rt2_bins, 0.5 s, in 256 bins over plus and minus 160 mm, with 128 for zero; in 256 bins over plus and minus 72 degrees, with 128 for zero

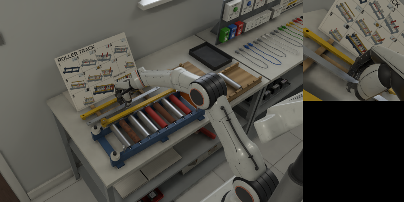R 827 48 38, 0 -1 -100, 100 2 0, 13, tips 22 50 176, 34 85 177, 9 85 177, -15 61 79, -31 60 72. Base. Camera -125 565 1106, 58 -42 -70, -59 -81 0

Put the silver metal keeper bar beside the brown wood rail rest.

0 128 129 121 128 128 128 255 125 100 140 131 142 133 129 141 134 128 128 128 128 128 128 128 128 128
